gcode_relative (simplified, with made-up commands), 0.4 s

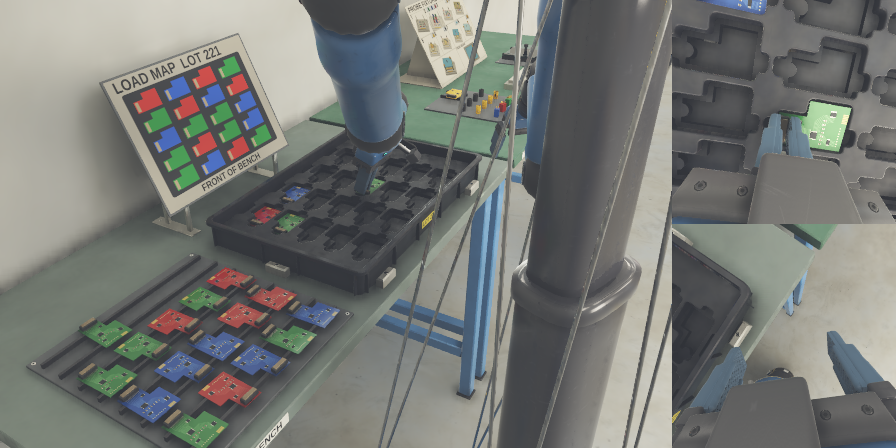R 341 -473 114, 39 -20 -90, -45 -89 0, 94. L 533 -168 49, 31 10 -94, 32 -95 1, 10. Base. Camera -479 665 729, 69 -51 -51, -62 -79 -4

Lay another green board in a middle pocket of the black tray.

T2 G91 G1 X1.5 Y0.6 Z-3.9 A-0.8 B3.2 C0.1 S24.8
